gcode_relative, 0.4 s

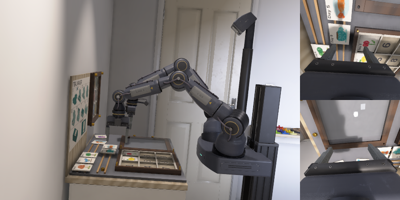R 571 -195 959, 3 1 -100, -1 100 1, 110. L 625 75 934, 0 6 -100, -100 -1 0, 85. Base. Camera 521 1636 1332, -3 -99 -11, -100 2 8

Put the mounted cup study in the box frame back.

T1 G91 G1 X-1.2 Y-1.4 Z-0.3 A-0.2 B0.6 C0.0 S110.0
T2 G91 G1 X37.2 Y-32.9 Z-25.2 A-2.5 B-0.2 C0.0 S84.6
